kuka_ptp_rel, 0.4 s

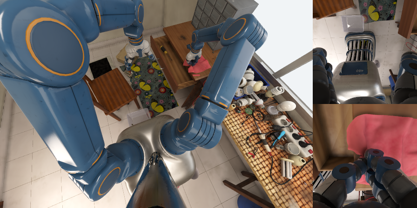R joints 41 47 15 79 -44 50 85, 483 -484 179, 0 -9 -100, 0 -100 9, 0, tips 0 -3 115, 16 9 120, -16 7 119. L joints -47 42 -15 87 -7 64 128, 439 -88 387, 0 0 -100, 0 -100 0, 115, tips 0 72 116, 15 -71 117, -15 -71 117. Torso joints 120. Camera 33 -20 813, 34 -13 -93, -36 -93 0

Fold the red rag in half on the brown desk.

R: PTP_REL {A1 8.45, A2 9.94, A3 8.71, A4 -24.12, A5 13.26, A6 18.70, A7 -21.09}
R: GRIP(0.4)
L: PTP_REL {A1 0.02, A2 -0.12, A3 -0.01, A4 0.11, A5 0.00, A6 -0.03, A7 -0.04}
